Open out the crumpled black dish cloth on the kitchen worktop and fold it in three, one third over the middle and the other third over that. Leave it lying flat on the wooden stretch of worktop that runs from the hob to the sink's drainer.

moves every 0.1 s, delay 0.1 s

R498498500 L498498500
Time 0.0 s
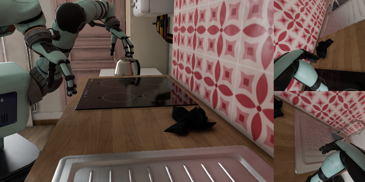C516 R453538388500600500578500438081t513490603i518589604m503590605e379493352 L483528488500600500422500562081t513510603i518411604m503410605e448494437

Lm500501500
Li498500500m500516499
Li497500500m500537488
Li496500500m501547468
Li497500500m502535463
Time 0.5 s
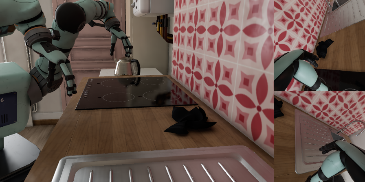C516 R453538388500600500578500438081t513490603i518589604m503590605e379493352 L483528488500600500422500562069t513510603i515411604m504448593e448493437

hold
Li499500500
Lm500502494
Lm500500495
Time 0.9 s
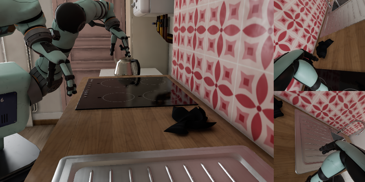C516 R453538388500600500578500438081t513490603i518589604m503590605e379493352 L483528488500600500422500562061t513511603i513411604m505464566e448493437

Rm500499500 Lm500500497
Ri498500500m500484499
Ri496500500m500463488
Ri496500500m501453468
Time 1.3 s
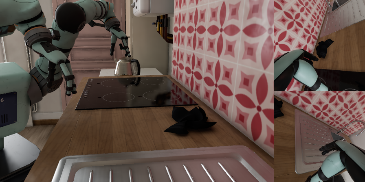C516 R453538388500600500578500438078t513490603i516589604m503571603e379493352 L483528488500600500422500562061t513511603i513411604m505464563e448493437

Ri497500500m502465463
hold
hold
Rm500498494
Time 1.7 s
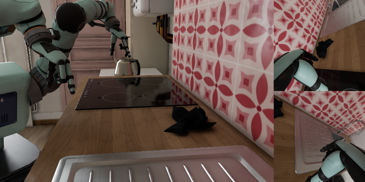C516 R453538388500600500578500438061t513489603i513589604m505537567e379493352 L483528488500600500422500562061t513511603i513411604m505464563e448493437

R499499500m500500495
R499500499 L499499500
Re502500498 Le503502497
Re502496499 L499499499e504500497
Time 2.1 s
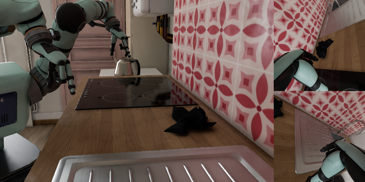C516 R453538388500600500578500438061t513489603i513589604m505537562e379492351 L484528488500600500422500562061t513511603i513411604m505464563e448493437

R498499500e502493500 L498499499e505498496
Re502492499 Le506498496
Re502491499 Le506497496
R499500500e503490500 Le506496496
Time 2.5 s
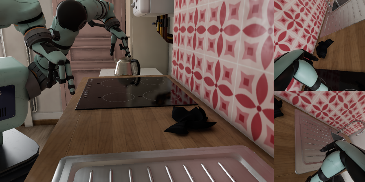C516 R453538388500600500578500437061t513489603i513589604m505537562e379489352 L483528487500600500422500563061t513511603i513411604m505464563e449492436

Re503489500 Le506496496
Re502488500 Le506497497
Re502488501 Le505497497
Re502489501 Le504497497
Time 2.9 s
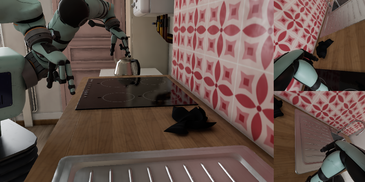C516 R453538388500600500578500437061t513489603i513589604m505537562e379482352 L484528487500600500422500563061t513511603i513411604m505464563e452488435

Re502490501 Le504498498
Re502490501 Le504498498
R498498500e502490501 L499498500e503498498
R498498500e502491501 L498498500e503499498
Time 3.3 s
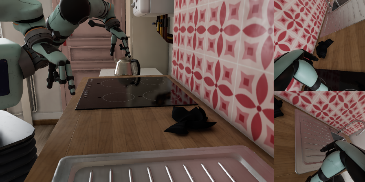C516 R453538388500600500578500437061t513489603i513589604m505537562e380477353 L484528487500600500422500563061t513511603i513411604m505464563e453486435

Re502494501 Le502500498
Re501495501 L498497500e501500499
R499498500e501497500 Le501500499
R499497500e501498500
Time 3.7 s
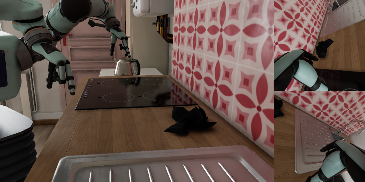C516 R453538388500600500578500438061t513489603i513589604m505537562e380474354 L483528488500600500422500563061t513511603i513411604m505464563e453485435

R498497500
hold
hold
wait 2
Le506512499
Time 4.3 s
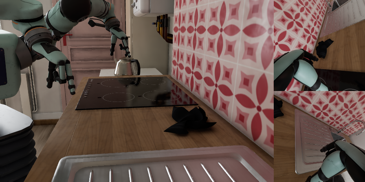C516 R453538388500600500578500438061t513489603i513589604m505537562e380474354 L484528487500600500422500563061t513511603i513411604m505464563e453485435

Le510520499
Rt500501500i500499500 Lt500499500i500501500e509519499
R498499498t500506501i500494501 L501500496500499500500t500494501i500506501
R497500497500499500500t500512501i500489501 L505501490500497500500t500488501i500511501
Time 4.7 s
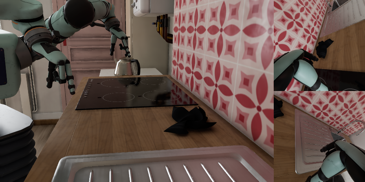C516 R453538388500600500578500438059t513490603i513588604m505537562e380474354 L484528487500600500422500562059t513510603i513412604m505464563e456492434

R496502494500497499500t500515501i500485501 L511504481500494499500t500485501i500515501e494524482
R496503490500496499500t500513500i500488500 L517507471500491499500t500487500i500514500e489534475
R495505487500495500500t500506500i500493500 L522509464499489499500t500488500i500513500e487547473
R499499499500500500500i500499500 L499498499500500500500t500487500i500512500e500502499
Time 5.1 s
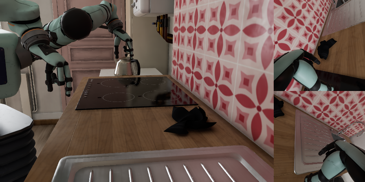C516 R452540385500600500581500441036t513506605i513572605m505537562e378475349 L490531477500600500416500554035t513494605i513429605m505464563e452506424

Rt500508500i500494500 Lt500494500i500505500e506480511
Rt501518498i501484498m500500498 Lt500496500i500503500m500500498
R498498503t502526495i502475495m500500497 L498498503t500497500i500503500m500500497
Rt502522495i502479495 Lt500497500
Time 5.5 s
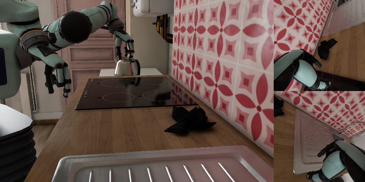C516 R452539386500600500580499441018t513518604i514560604m505537561e379474351 L489530480500600500417500555022t513485605i513437605m505464562e454501427

Rt499490502i499511502m500499500 Lt500495499i500504499m500500497
Rt498480503i498520504m500500502 L498498499t501487497i501512497
R498498500t498479503i498521503 Lt500498500i500501500m500500503
Rm500500502 Lt500495499i500505499m500500503
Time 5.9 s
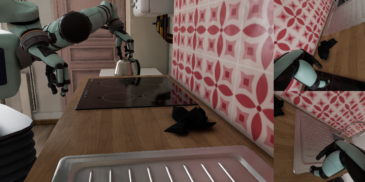C516 R452539385500600500580500441022t513515604i513565605m505536561e379475351 L489530479500600501417499555010t513477603i514446604m505464558e454501427

Rt500495500 Lt499504501i499495501m500500503
Lt500497500i500503500
Lt499503501i499496501
R497501495500498500500
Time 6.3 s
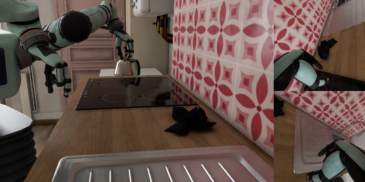C516 R452539385500600500580500441032t512508604i513571605m505536562e379475351 L489530480500600500417499555010t513477604i513445605m505464562e454501427

R496504490500496499500 Lt500503501
R493509481500492499500
R490514472500489499500 L498498499t500501500
R488517465500487499500
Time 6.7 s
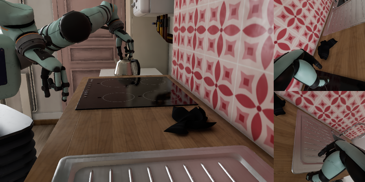C516 R450543379501600500586499448033t513508604i513571605m505536562e374478342 L489531480500600500417499555015t513480605i512441605m505464562e454501427

R488519463499486499500
R488519464499485499500
R489517467500486499500
R491513475500490499500
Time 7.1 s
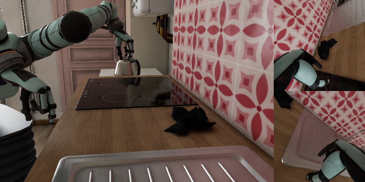C516 R446551365503600499594497465033t513508604i513571605m505536562e365484331 L489530479500600501417499555015t513480604i512441605m505464562e454501427

R494508483500493500500
R497503492
R499500498
hold
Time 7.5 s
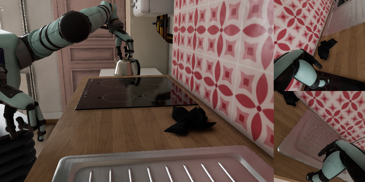C516 R444555357503600500597497476033t513508604i513571605m505536562e359488325 L489530479500600501417499555015t513480604i512441605m505464562e454501427

hold
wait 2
R498498501
R498497501
R498497501
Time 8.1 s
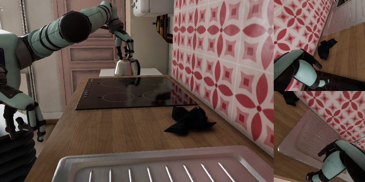C516 R444555357503600500597497476033t513508604i513571605m505536562e359488325 L489530479500600501417499555015t513480604i512441605m505464562e454501427

hold
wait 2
L499498502500499500500
L500497505501497500500
L500496510502494499500
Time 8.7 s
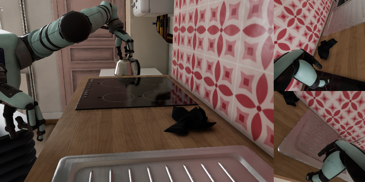C516 R444555357503600500597497476033t513508604i513571605m505536562e359488325 L489530479500600501416499555015t513480604i512441605m505464562e454501427

L501495515502491499500
L501493520503487499500e510513508
L501490525505483498500e511517509
L500486529506480496500e514522512
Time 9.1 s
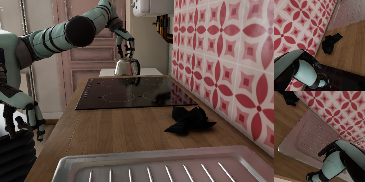C516 R444555357503600500597497476033t513508604i513571605m505536562e359488325 L490528487501600505408498540015t513480604i512441605m505464562e459506431

L500483532507478495500e516526515
L499479533509476493500e517530519
L498473532510474491500e517534522
L497469530512473488500e516537526
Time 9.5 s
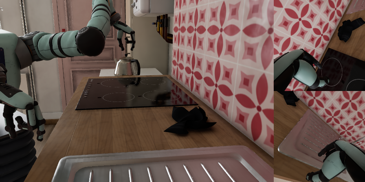C516 R444555357503600500597497476033t513508604i513571605m505536562e359488325 L490520502505598518400504506015t513480604i512441605m505464562e466517440

L496464526515473485500e514539529
L496460518517474482500e513541535
L498456508519477480500e511543541
L501456495522481478500e507542546
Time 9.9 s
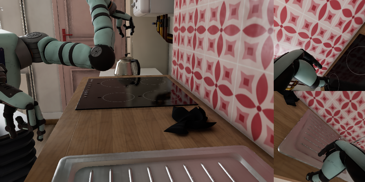C516 R444555357503600500597497476033t513508604i513571605m505536562e359488325 L490503512515589544409530470015t513480604i512441605m505464562e472532454

L505460481525487476500e503542550
L509468467528492478500
L512478457533496482500
R499498500 L513491453540497489500
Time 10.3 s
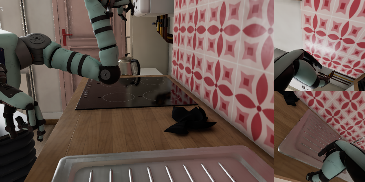C516 R444555357503600500597497476033t513508604i513571605m505536562e359488325 L493486502529557577431569476015t513480604i512441605m505464562e472548477

L513503453548493497500e488515571
L511514456558485503500e486500576
L509523459570476507500e483486576
L506528454584465507500e481472570
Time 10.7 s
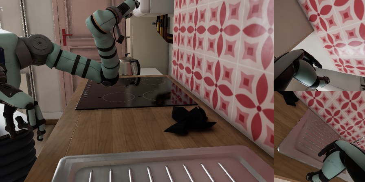C516 R444555357503600500597497476033t513508604i513571605m505536562e359488325 L499487482514482597432570523015t513480604i512441605m505464562e466550508

L502525445589459503500e484466553
L501517438579462498500e491472530
L501507435565468494500e498482510
L502502434555472491500e501489502
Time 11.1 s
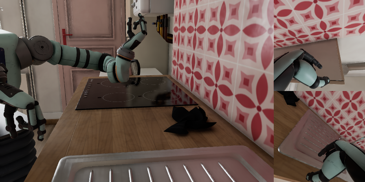C516 R444555357503600500597497476033t513508604i513571605m505536562e359488325 L500494455479403513410525536015t513480604i512441605m505464562e462539523

L504504436550476489500e503492498
L505510440548480488500e504493497
L505518445547484486500e504493497
L504525450547488485500e504492497
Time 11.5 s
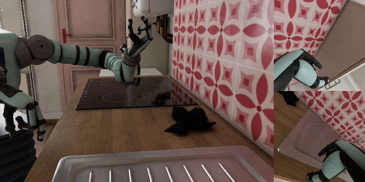C516 R444555357503600500597497476033t513508604i513571605m505536562e359488325 L502499425472426438404520520015t513480604i512441605m505464562e463537521

L503530456546492486500e505491495
L501534462544497488500e506491493
L499536468542501491500e507491491
L497537474540503493500e508490489
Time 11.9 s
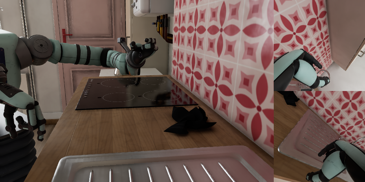C516 R444555357503600500597497476033t513508604i513571605m505536562e359488325 L503516406469485406406523527015t513480604i512441605m505464562e466534518

L498537481538503495500e509490486
L499534488536502497500e509489485
L501531495535500498500e509488485
L503527501534498498500e509488484
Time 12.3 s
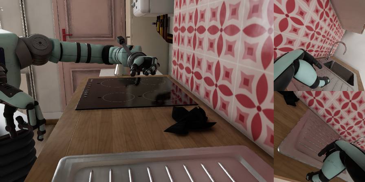C516 R444555357503600500597497476033t513508604i513571605m505536562e359488325 L504535398466538414409509540015t513480604i512441605m505464562e469529513

L506522507532496498500e508488484
L508517512530495497500e507488485
L509513516529494496500e507489484
L511508519527493495500e506490486
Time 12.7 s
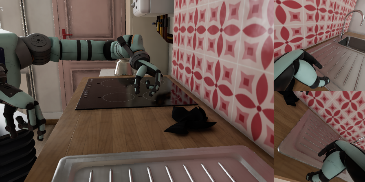C516 R444555357503600500597497476033t513508604i513571605m505536562e359488325 L507546403473574438406494535015t513480604i512441605m505464562e472524507

L512502521525493494500e505490487
L512498521523493493500e504490488
L511495521520493493500e504491488
L510492521518493493500e503492490
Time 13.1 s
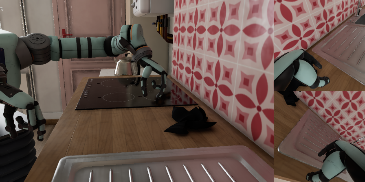C516 R444555357503600500597497476033t513508604i513571605m505536562e359488325 L513549412484591463403492523015t513480604i512441605m505464562e473520504

L509491519517493493500e503493490
L508489517514494494500e503492489
L507489515512495495500e502495492
L506489513510495495500
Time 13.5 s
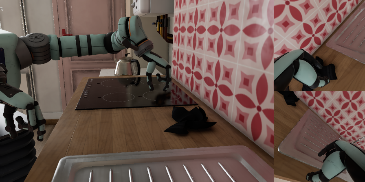C516 R444555357503600500597497476033t513508604i513571605m505536562e359488326 L518545422496599487401498511015t513480604i512441605m505464562e474516501

L504491510508496495500
L502492507506497496500
L501494505505498498500
L500495503
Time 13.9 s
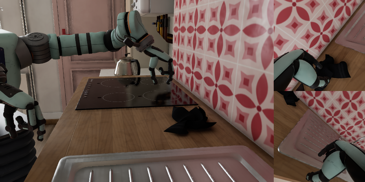C516 R444555357503600500597497476033t513508604i513571605m505536562e359488325 L521542427503600498400503505015t513480604i512441605m505464562e474514499

L499497501
hold
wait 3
L498497500
L497497500
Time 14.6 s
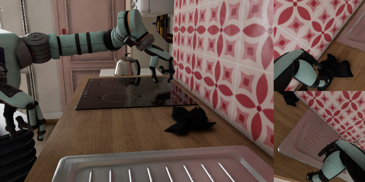C516 R444555357503600500597497476033t513508604i513571605m505536562e359488325 L521542427503600500400503505015t513480604i512441605m505464562e474514499

L497497500
hold
hold
L503507496500497500500t500498500i500501500
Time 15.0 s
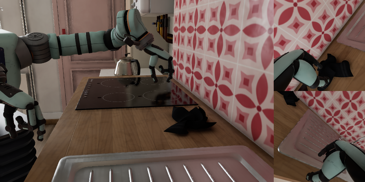C516 R444555357503600500597497476033t513508604i513571605m505536562e359488325 L521541427503600500400503505015t513480604i512441605m505464562e474514499

L509517491500494500500t500496500i500503500
L513528487500492500500t501487497i502512497m500500499
L514538485500491500500t500499500i500501500m500500501
L511543487500493500500t501491498i501508498m500500499
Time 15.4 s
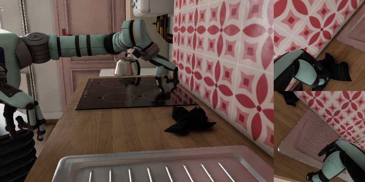C516 R444555357503600500597497476033t513508604i513571605m505536562e359488326 L527554422502600500400502493004t513472603i514448604m505464562e476520491

L508544491500495500500t499505501i499496501m500500501
L504543496500496500500t500504501
L501539498
L499529499i500498501
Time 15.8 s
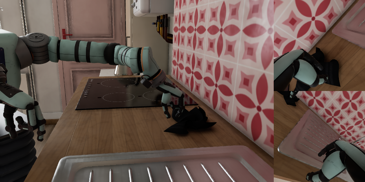C516 R444555357503600500597497476033t513508604i513571605m505536562e359488326 L529573419501600501401501487009t513476604i513445605m505464562e476529486

L499519500t500501500
L499512500
L498507499
L494503499
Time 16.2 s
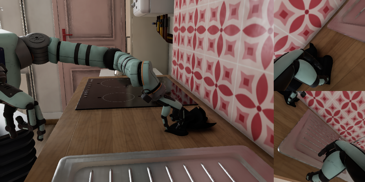C516 R444555357503600500597497476033t513508604i513571605m505536562e359488326 L530580419502600500401502487010t513477604i513444605m505464563e476532486

L490502498
L485502495i500501500
L479502493
L474502492i500503499
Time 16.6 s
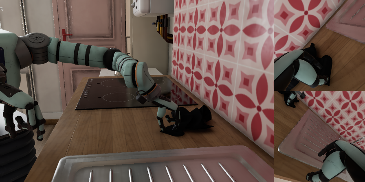C516 R444555357503600500597497476033t513508604i513571605m505536562e359488325 L524580417502600500401502487011t513476604i513442606m505464563e476533486

L471502491
L470502491t500502501
L470501491i500502500
L469501490t500499500i500503500
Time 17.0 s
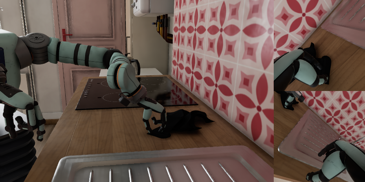C516 R444555357503600500597497476033t513508604i513571605m505536562e359488325 L513580414502600500401502487008t513474604i513444605m505464563e476533485

L469501490t500495499i501507499m500500498
L470501490t501493498i502509498m500500497
L470501491t500497499i501506498
L470501491i500502500m500500497
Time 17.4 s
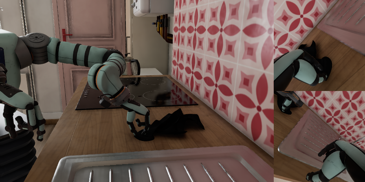C516 R444555357503600500597497476033t513508604i513571605m505536562e359488325 L499580409502600500401502487000t513469603i514451604m505464560e476534481

L470500491t500503501i500499501m500500497
L470500490i500498501
L471501491t500503501m500499500
L478500493m500500501
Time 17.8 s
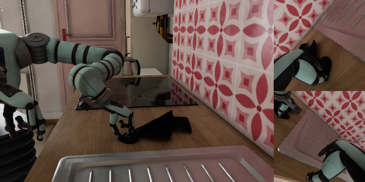C516 R444555357503600500597497476033t513508604i513571605m505536562e359488326 L487580405503600500401503488003t513471603i513448605m505463557e476533476

L485498496t500502501m500500502
L491491498i499500500m500500502
Rt500502500i500498500 L497482501
R499498502t500506500i500496500 L500472505500502500500t500505501i500496501m500500502
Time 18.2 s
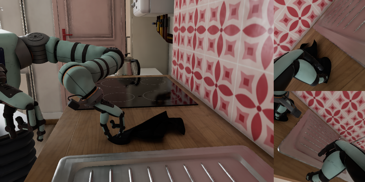C516 R444555357503600500597497476032t513508604i513570605m505536562e359488325 L484576404502600500401502488005t513473604i513448605m506463560e476529474

R501499504500499499500t500502500i500498500 L502465509500506500500t500511501i500490501
R505501509500498499500 L506466516500511500500t500515500i500486500m500500502
R510502514500497500500 L509471523500515500500
R514503519500496500500t500499500 L510479527500518500500
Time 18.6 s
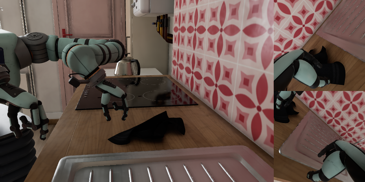C516 R446555360504600500598497479029t513511604i513568605m505536562e362488327 L486563410502600500400502503024t513486605i513435605m506463562e477523485

R517504521500496500500 L511486528500518500500e494506543
R517505522500496500500 L511490527500518500500
R517505522500495500500 L510493527500519500500t500501500
R516504521500495499500 L510495527500519499500
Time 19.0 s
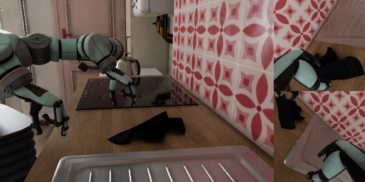C516 R455558370503600500599497486029t512510604i513568605m505536562e372491332 L492558422502600499405502531028t513488604i513433605m506463562e473524505

R516504521500495499500 L510497527500518499500
R515504520500496499500 L509498527500518500500
R515504519500496499500 L510499527500519500500
R515503519500496499500 L510499526500519500500
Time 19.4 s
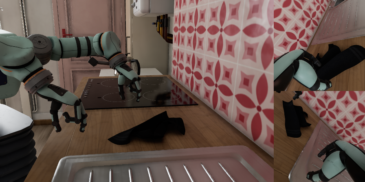C516 R462561379503600500600497492029t512510604i513568605m505536562e380494338 L497558434502600498418503557028t513489604i513433605m506463562e464518522

R515503520500495500500 L509499525500517499500
R518505524500494500500 L506499518500513499500
R523506529500494499500 L504499511500508500500
R527507532501493499500 L501499505500504500500
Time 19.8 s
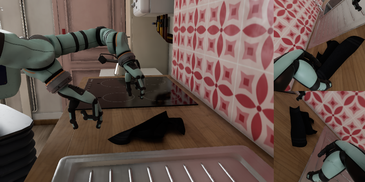C516 R471563390503600500600497501029t512510604i513568605m505536562e389498347 L500558443502600498431503572028t513489604i513433605m506463562e457510530

R528508534501493499500
R524507530500494499500 L499498500
R517504523500495499500
R508501512
